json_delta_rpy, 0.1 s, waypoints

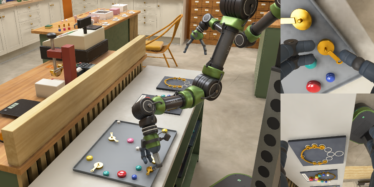R 700 -229 993, -14 22 -97, -84 -54 0, 126, tips 0 -75 146, 12 74 147, -12 74 147. L 44 730 846, 0 0 -100, -97 23 0, 34, tips 0 26 129, 12 -25 130, -12 -25 130. Base. Camera -712 1380 1608, 72 -57 -41, -62 -79 0

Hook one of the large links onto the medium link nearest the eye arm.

{"right": {"position": {"x": 0.0, "y": -0.8, "z": -0.2}, "rotation": {"roll": 0.1, "pitch": 0.0, "yaw": 0.0}}, "left": {"position": {"x": 1.2, "y": 1.2, "z": -2.9}, "rotation": {"roll": 0.3, "pitch": 0.1, "yaw": -0.4}, "thumb": {"thumb_x": 0.0, "thumb_y": -1.7, "thumb_z": -0.2}, "index": {"index_x": 0.0, "index_y": 0.7, "index_z": -0.1}, "middle": {"middle_x": 0.0, "middle_y": -0.1, "middle_z": -0.1}}, "base": {"forward": 0.1, "left": -0.1, "turn_left": 0.0}}
